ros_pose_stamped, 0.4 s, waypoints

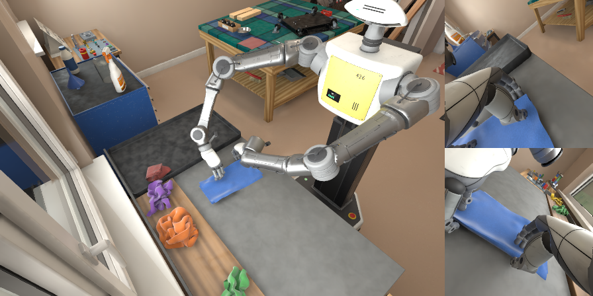R 614 -281 20, 0 4 -100, 8 100 4, 30, tips 15 28 134, 24 74 135, 7 73 135, -11 74 132. L 452 -273 19, 0 -2 -100, 4 100 -2, 30, tips 15 -28 134, 25 -74 136, 6 -74 135, -12 -74 131. Base. Camera 1027 448 1061, -37 -59 -72, -81 59 -7
right_pose: {position: {x: 0.6138, y: -0.2811, z: 0.0203}, orientation: {x: -0.040, y: -0.999, z: -0.019, w: 0.001}}
right_gripper: {position: 0.0298}
right_thumb: {thumb_x: 0.0148, thumb_y: 0.0277, thumb_z: 0.1339}
right_index: {index_x: 0.0245, index_y: 0.0740, index_z: 0.1354}
right_middle: {middle_x: 0.0066, middle_y: 0.0734, middle_z: 0.1355}
right_ring: {ring_x: -0.0112, ring_y: 0.0743, ring_z: 0.1316}
left_pose: {position: {x: 0.4516, y: -0.2732, z: 0.0192}, orientation: {x: -0.018, y: -1.000, z: 0.009, w: 0.000}}
left_gripper: {position: 0.0298}
left_thumb: {thumb_x: 0.0148, thumb_y: -0.0276, thumb_z: 0.1339}
left_index: {index_x: 0.0249, index_y: -0.0736, index_z: 0.1356}
left_middle: {middle_x: 0.0064, middle_y: -0.0736, middle_z: 0.1353}
left_ring: {ring_x: -0.0115, ring_y: -0.0741, ring_z: 0.1314}
base: {forward: 0.0000, left: 0.0000, turn_left: 0.000}

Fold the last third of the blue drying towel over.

right_pose: {position: {x: 0.6157, y: -0.2816, z: 0.0200}, orientation: {x: -0.040, y: -0.999, z: -0.019, w: 0.001}}
right_gripper: {position: 0.0297}
right_thumb: {thumb_x: 0.0152, thumb_y: 0.0273, thumb_z: 0.1340}
right_index: {index_x: 0.0246, index_y: 0.0734, index_z: 0.1357}
right_middle: {middle_x: 0.0062, middle_y: 0.0736, middle_z: 0.1352}
right_ring: {ring_x: -0.0112, ring_y: 0.0747, ring_z: 0.1316}
left_pose: {position: {x: 0.4517, y: -0.2732, z: 0.0192}, orientation: {x: -0.018, y: -1.000, z: 0.009, w: 0.000}}
left_gripper: {position: 0.0297}
left_thumb: {thumb_x: 0.0146, thumb_y: -0.0277, thumb_z: 0.1344}
left_index: {index_x: 0.0250, index_y: -0.0732, index_z: 0.1355}
left_middle: {middle_x: 0.0064, middle_y: -0.0737, middle_z: 0.1353}
left_ring: {ring_x: -0.0115, ring_y: -0.0742, ring_z: 0.1314}
